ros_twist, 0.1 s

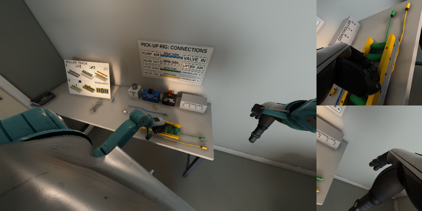R 459 -115 347, 0 0 -100, 100 0 0, 96, tips 15 -12 123, 21 106 124, 4 106 125. L 383 237 72, 0 0 -100, -93 36 0, 23, tips 15 -26 124, 24 -64 126, 6 -65 125. Base. Head 35 47. Camera 102 45 667, 56 39 -73, 57 -82 0

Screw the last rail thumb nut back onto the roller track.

right_twist: {linear: {x: 0.000, y: 0.000, z: 0.000}, angular: {x: 0.00, y: 0.00, z: 0.00}}
right_gripper: {position: 0.096}
right_thumb: {thumb_x: 0.000, thumb_y: 0.000, thumb_z: 0.000}
right_index: {index_x: 0.000, index_y: 0.000, index_z: 0.000}
right_middle: {middle_x: 0.000, middle_y: 0.000, middle_z: 0.000}
left_twist: {linear: {x: 0.003, y: -0.006, z: 0.001}, angular: {x: 0.07, y: 0.04, z: -1.90}}
left_gripper: {position: 0.006}
left_thumb: {thumb_x: 0.000, thumb_y: 0.000, thumb_z: 0.000}
left_index: {index_x: 0.000, index_y: 0.000, index_z: 0.000}
left_middle: {middle_x: 0.000, middle_y: 0.000, middle_z: 0.000}
cmd_vel: {linear: {x: 0.000, y: 0.000}, angular: {z: 0.00}}
head: {pan: 0.00, tilt: 0.00}
